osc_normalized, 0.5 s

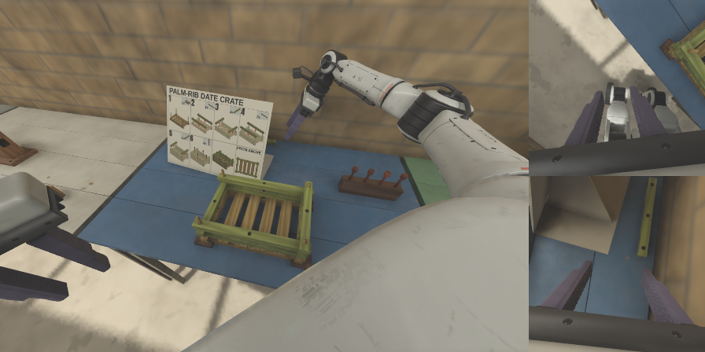R 625 -413 930, 26 31 -91, 76 -65 0, 80. L 326 172 1038, 0 0 -100, 27 -96 0, 42. Base. Camera 139 -38 1331, 59 -32 -75, -48 -88 0

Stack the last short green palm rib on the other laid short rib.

[-0.113, -0.155, 0.002, -0.002, -0.003, -0.070, -0.26, -0.015, 0.029, 0.000, 0.000, 0.000, 0.022, 0.34, 0.000, 0.000, 0.088]
